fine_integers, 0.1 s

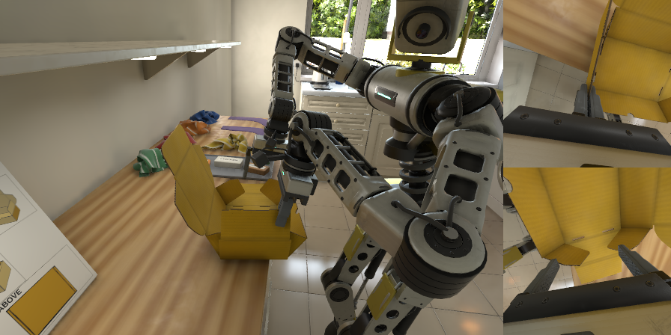R 390 -80 99, 18 0 -98, 98 2 18, 110. L 371 196 129, 21 0 -98, 1 -100 0, 2. Base. Camera 448 740 487, -2 -92 -40, -100 1 2
38984,-7978,9872,21031,21496,1875,11000,37093,19560,12904,-31236,-174,-3296,242,0,0,0

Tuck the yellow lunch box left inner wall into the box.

40439,-7955,9769,21011,21422,1962,11000,37134,19557,12853,-31233,-133,-3171,0,5,3,-1
